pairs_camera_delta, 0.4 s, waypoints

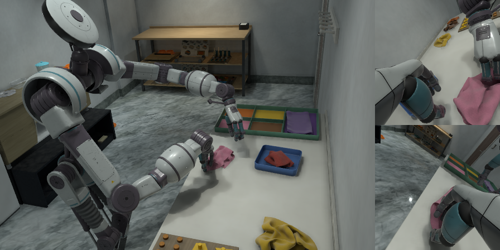R 98 213 1784, 7 89 46, 33 -45 83, 31, tips 21 33 153, 30 83 155, 6 84 154. L 256 58 1844, 11 92 38, -38 -31 87, 36, tips 21 -30 153, 30 -87 155, 6 -86 155. Base. Camera 1024, -7 -89 -45

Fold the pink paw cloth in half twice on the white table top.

R: position x=-2 y=+5 z=-2 rotation rx=+0.2 ry=-0.2 rz=-0.2 grip=-31 thumb thumb_x=+3 thumb_y=+31 thumb_z=-10 index index_x=-1 index_y=-22 index_z=-7 middle middle_x=+0 middle_y=-12 middle_z=-4 | L: position x=+0 y=+0 z=+0 grip=+1 thumb thumb_x=+0 thumb_y=+0 thumb_z=+0 index index_x=+0 index_y=+1 index_z=+0 middle middle_x=+0 middle_y=+0 middle_z=+0 | base forward=+0 left=+0 turn_left=+0.0
